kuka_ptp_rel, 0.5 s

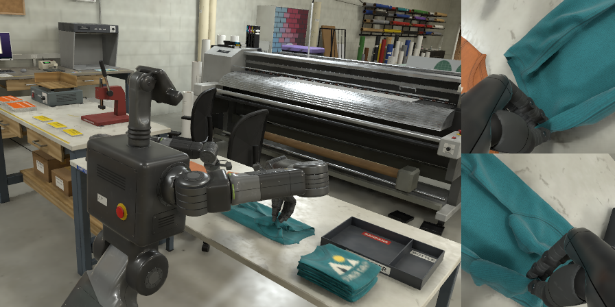R joints 101 37 -109 96 77 -66 62, 514 -155 78, -31 0 -95, 95 1 -31, 0, tips 13 40 124, 21 52 126, 5 54 127, -13 47 122, -27 49 109. L joints 78 38 -84 96 62 -78 60, 510 151 44, -30 0 -95, -95 -1 30, 0, tips 15 -37 126, 21 -51 126, 4 -50 126, -13 -47 121, -28 -49 109. Torso joints 282. Base. Camera -656 -939 778, 71 63 -31, 67 -74 6

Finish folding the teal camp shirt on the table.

R: PTP_REL {A1 -4.25, A2 -8.90, A3 1.83, A4 -21.95, A5 12.01, A6 -3.63, A7 -16.29}
L: PTP_REL {A1 0.50, A2 -5.27, A3 0.90, A4 -12.71, A5 7.91, A6 -3.04, A7 -8.62}
SET_torso({t1 1.3})
